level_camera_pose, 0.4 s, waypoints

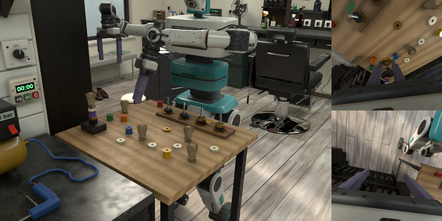R -295 362 1635, 0 100 0, 80 0 -61, 128. L -114 418 1173, -30 95 -9, 28 -1 -96, 34. Base. Camera 542, 0 37 93, 100 0 0
R426590659500600500580500439128 L471604543470595491528499404034 B500500500

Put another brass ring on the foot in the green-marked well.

L500606570473595486546500411000
